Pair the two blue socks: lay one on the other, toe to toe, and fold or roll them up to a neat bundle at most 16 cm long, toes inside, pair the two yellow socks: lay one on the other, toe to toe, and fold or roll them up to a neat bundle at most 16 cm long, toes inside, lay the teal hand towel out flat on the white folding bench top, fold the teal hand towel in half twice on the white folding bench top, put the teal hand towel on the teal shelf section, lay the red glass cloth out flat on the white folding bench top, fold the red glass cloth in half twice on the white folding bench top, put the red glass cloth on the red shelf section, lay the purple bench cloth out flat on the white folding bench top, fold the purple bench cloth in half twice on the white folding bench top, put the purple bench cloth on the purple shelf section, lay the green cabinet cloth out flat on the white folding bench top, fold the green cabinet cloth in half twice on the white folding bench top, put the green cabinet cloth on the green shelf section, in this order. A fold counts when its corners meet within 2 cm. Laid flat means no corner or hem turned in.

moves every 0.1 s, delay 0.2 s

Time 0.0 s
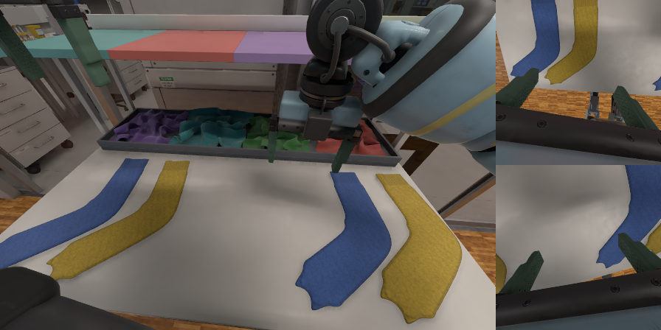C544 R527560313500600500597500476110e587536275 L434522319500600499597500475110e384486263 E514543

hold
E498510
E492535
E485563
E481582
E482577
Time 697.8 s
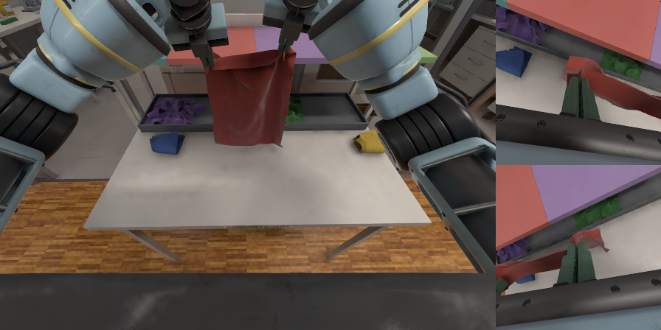C552 R522539371499579562598514484003e569548303 L476546370499581559599492511003e419540301 E500552

R501496511500509506500 L500484511501495496500
R501497510500508506500 L500486510501495496500
R501497509499507506500 L500487509501496497500
R501497508499506505500 L500488508500496497500
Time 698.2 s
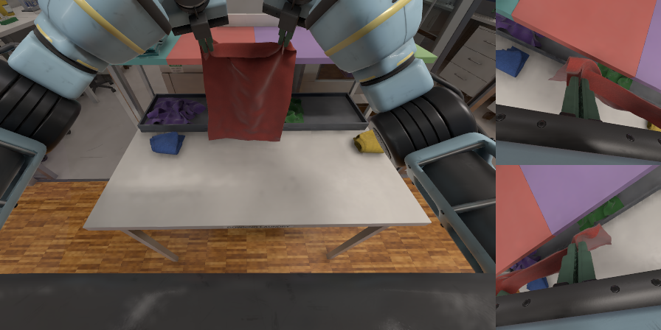C552 R522538375500579561593523471003e566546303 L476540375499580560597486519003e423536302 E500552

R501497507500505504500 L500490507500497497500e505489499
R501499505500504503500 L499493505501498498500
R500499503500503502500 L498496503501498499500
hold
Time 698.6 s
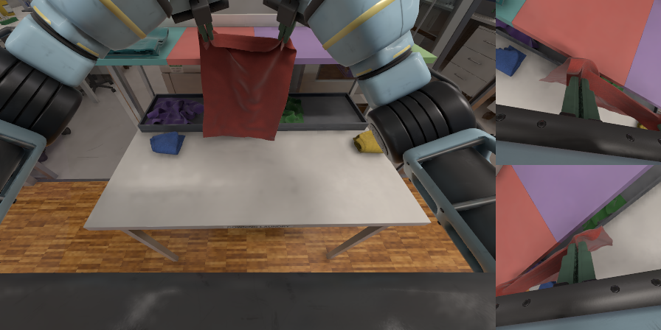C552 R523537379499580560588529463003e563544303 L476536378500580560595482524003e426533302 E500552

hold
L500499500
hold
hold
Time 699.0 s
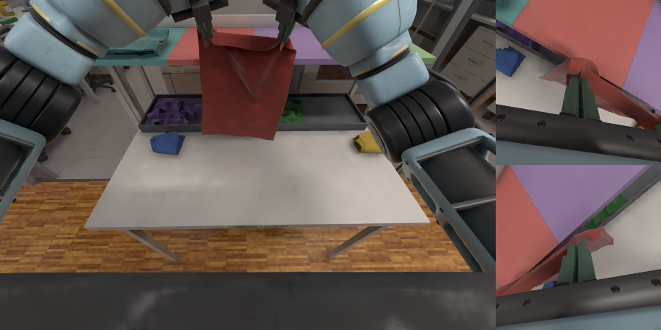C552 R523537379499580560587530461003e563543303 L476535379500580560595481525003e426532302 E500552

hold
hold
hold
hold
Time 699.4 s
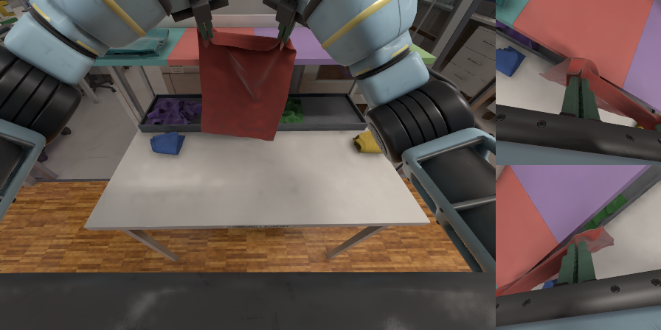C552 R523537379499580560587530461003e563543303 L476535379500580560595481525003e426532302 E500552

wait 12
L500501499
R501503496 L499505496
R501507491 L498509492
R502511487 L498515486499499500500
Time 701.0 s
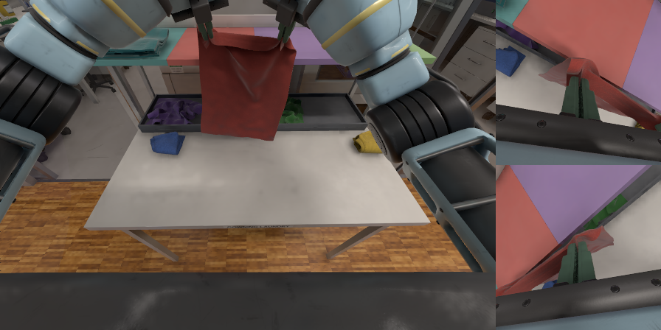C552 R523537379499580560587530461003e563543303 L476536379500580560595481525003e426532302 E500552

R502514484 L499519482
R502518480499501500500 L499522479
R501522477 L500524476498500500500
R501524476498500500500e517519497 L499525476
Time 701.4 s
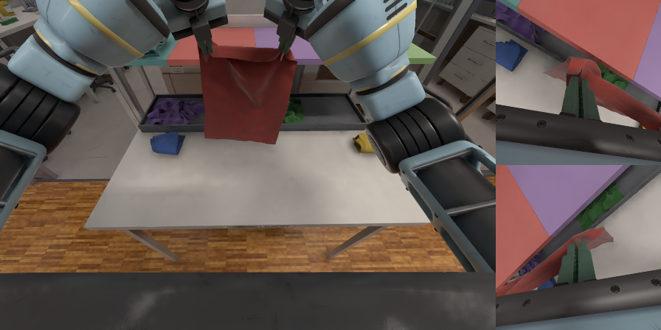C552 R523542373499580561587530462003e566550303 L476542372500580560595481525003e422537302 E500552

R501526477e524512497 L499525478498499500500
R502524482497501500500e522506497 L500523483498499500500
R502518488e516502497 L499518488497499501500
R501510494498500500500e508500498 L499511494
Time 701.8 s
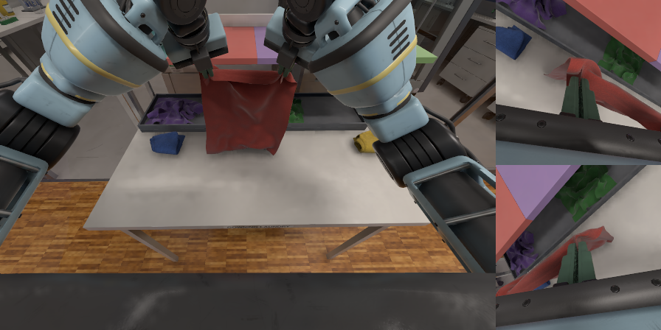C552 R523552363499581559587530461003e573558301 L476552362500581558595482526003e416545301 E500552

Re503499500 L499504498499500500500
hold
hold
hold
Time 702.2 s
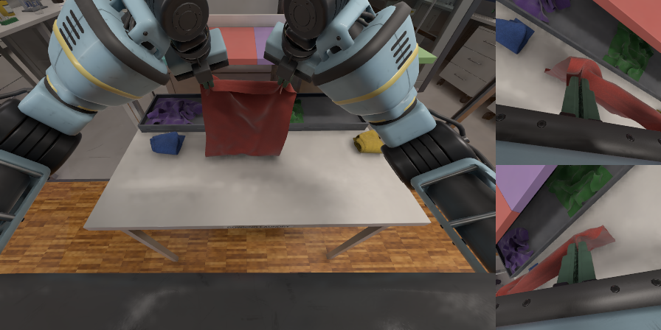C552 R523556361499582557587529460003e577558300 L475556360500583557595483526003e415548300 E500552

hold
hold
hold
hold
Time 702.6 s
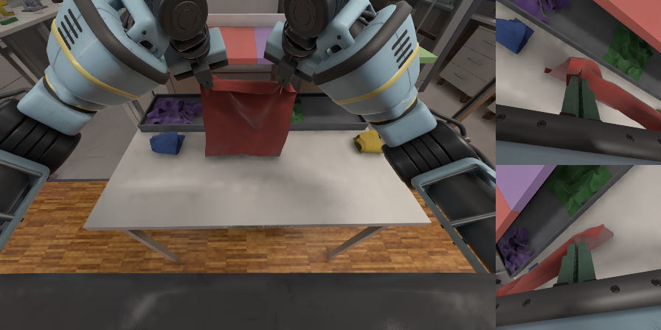C552 R523556361498582557587529460003e577558300 L475556360500582557595482526003e414548300 E500552

hold
hold
hold
hold
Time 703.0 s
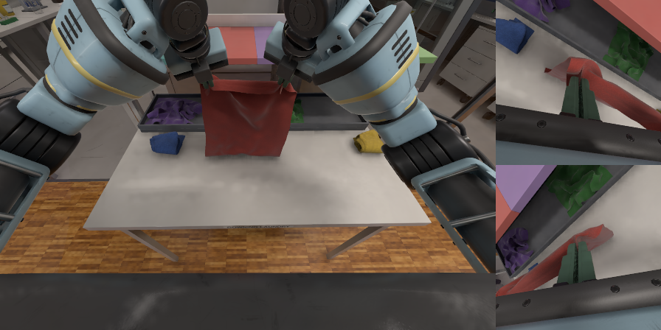C552 R523556361498582557587529460003e577558300 L475556360500582557595482526003e414548300 E500552

hold
hold
hold
hold
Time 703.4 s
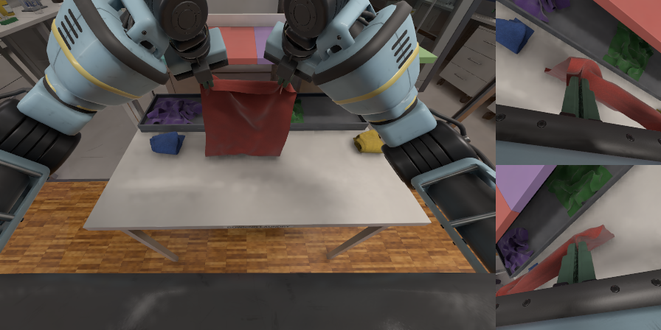C552 R523556361498582557587529460003e577558300 L475556360500582557595482526003e414548300 E500552

hold
R501502497500500499500 L500502497
R501506492e507500498 L500505492e495499498
R502511486500500499500e514499497 L500510486500500501500e490498497
R502514480499499498500e517499496 L501513480e487496496
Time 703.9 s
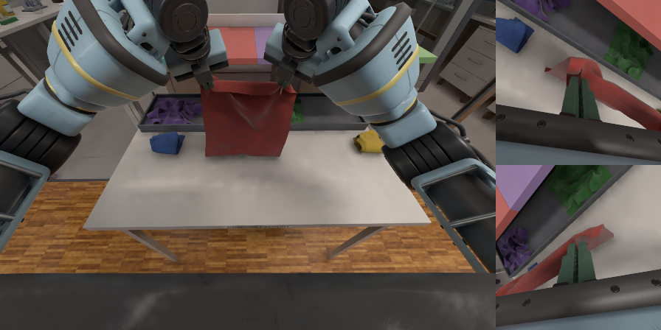C552 R523557360499582557587529461003e577559300 L475557359500582557595482526003e414549300 E500552

R501519474498498498500e520500496 L502518475499501501500e485495495
R501520471499498498500e522497495 L501519472498501501500e485497495
R501523469499497497500e523495494 L500523469498501501500e487502495
R501523469498497497500e521492494 L500523468498502501500e487500495
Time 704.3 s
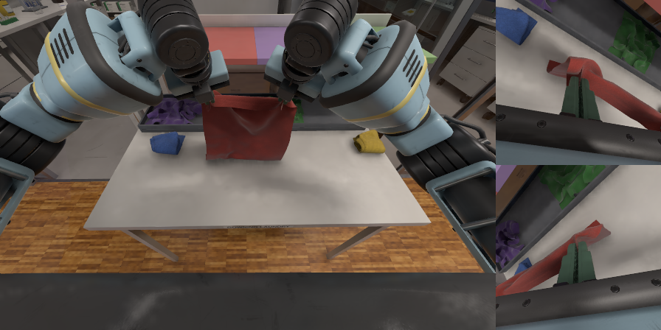C552 R524563351499582557589526462003e585559298 L476563350500583556596484525003e409547298 E500552

R501523470498497498500e519490495 L501523470498502501500e490502496
R501523472498497498500e517489495 L501523472498502501500e494507497
R501523473498497497500e515487496 L501523473498502502500e495506497
R501522474498497497500e513485496 L501521475e495498497
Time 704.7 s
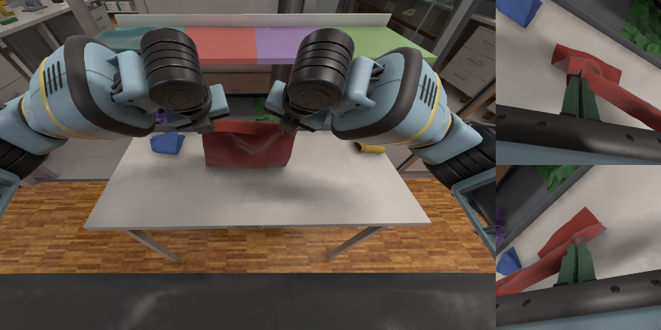C552 R524573338500583556591523466003e594556296 L476573337500584555596485522003e404548296 E500552

R501523475497496498500e510489497 L500522476498502501500e496500498
R501523476497495497500e507499497 L500523476498503502500e497507498
R500524477497495497500e503509498 L501524476498503502500e499512499
R500523477498496497500e501511498 L501522477498502502500e501511499
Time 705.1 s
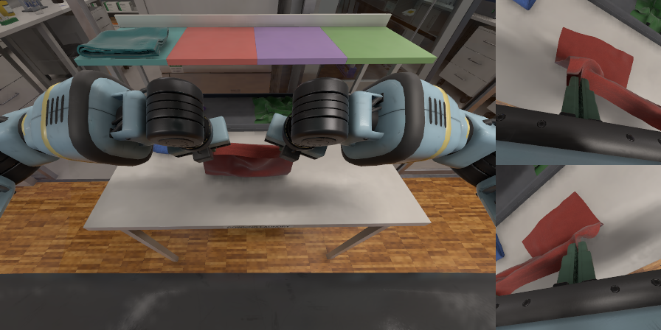C552 R524583327500585553594518471003e599551294 L476583326500585553597488519003e401549295 E500552

R500525477498496497500e501513498 L500525477497502502500e501514498
R500522478498495497500e501511497 L501523478498503502500e501513498
R501523479497495497500e501512497 L501524479498503502500e501513498
R501524480498495497500e501512497 L501524480498503501500e501513498
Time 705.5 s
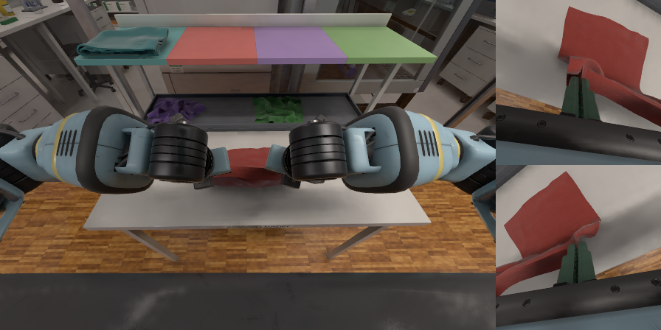C552 R524593317500586551596513477003e600555293 L477593316499586550598491516003e401555294 E500552

R501524481498495497500 L501524481498503501500
R501524481498495497500 L500524481498503502500
R500524482498496498500 L500524482498503502500
R500523482498496498500 L500523483498503501500
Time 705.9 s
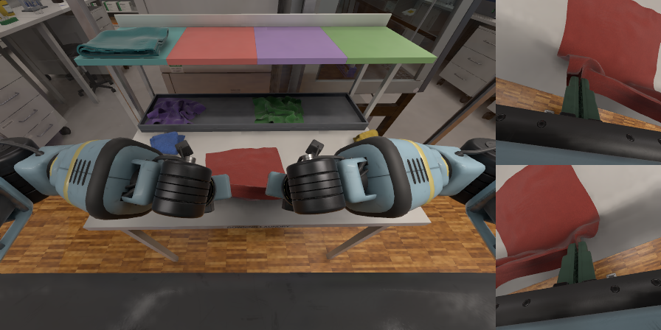C552 R524604308500588548598508484003e600561292 L477603308500588548599494512003e402561293 E500552

R500522483498495498500 L500522484498503501500
R500521484498495497500 L500522484498503502500
R501521486498495497500e498508498 L501522485498503502500e503510498
R501522486498495498500e499508498 L500522486498503501500
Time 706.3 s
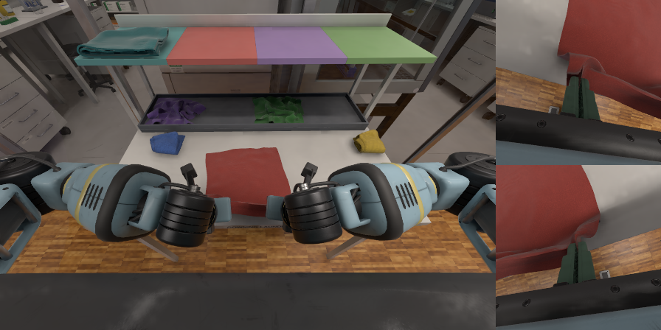C552 R524613301500589546599505490003e600567290 L477613300500589546600496507003e402567292 E500552

R500521487498495498500e499509497 L500520488498503501500
R500520488498495498500 L500520488498503501500
R500518490499496498500 L500518490498502501500
R500517491499497498500 L500518491
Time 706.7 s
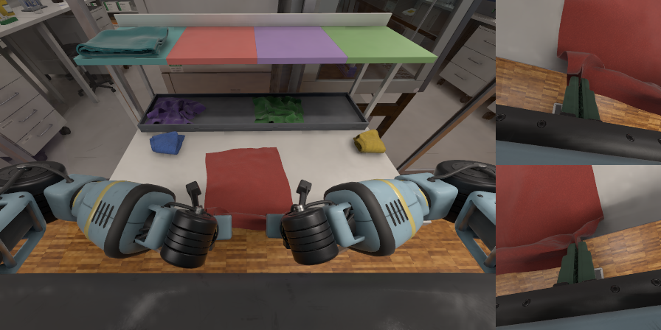C552 R525622295500590543600501497003e599571289 L477622295500590543600499503003e403572290 E500552

R500514493 L500515493500501501500
R500513494 L500513494
R500510496 L500510495
R500508497 L500507497
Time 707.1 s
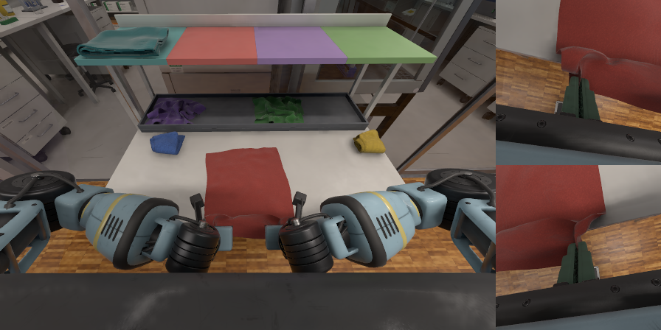C552 R525629291501591542600499501003e599575288 L477630291499591542600500501003e404576288 E500552

R500504498
L500501500
hold
hold
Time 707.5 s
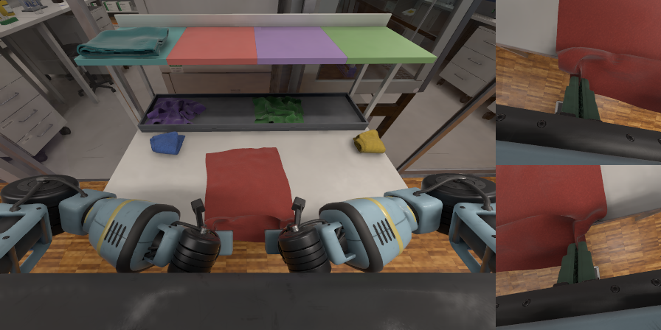C552 R524632290501591542600499501003e598577287 L477632290499591542600500501003e404578288 E500552

R500500500500500500514 L499500500500500500514
R501501500 L499501500
R502501500500500501500 L498501500
R503501500500500501508 L497501500500500500522
R503501500 L497501500
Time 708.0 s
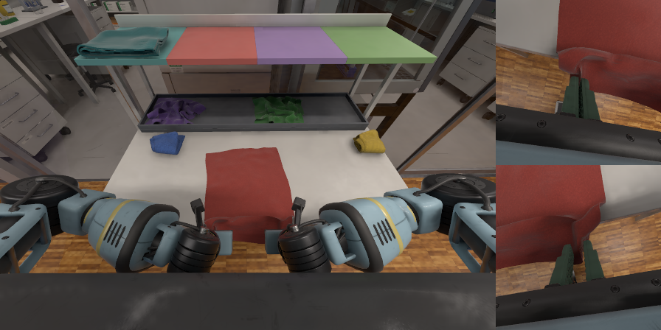C552 R525632290501591542600499501017e599577287 L477632290499591542600500501003e403579287 E500552

R503501500501500500513 L497501499500500500535
R502500499 L498500499e498496501
R502498499500500500513 L499498499500500500521
R501496499 L499495499
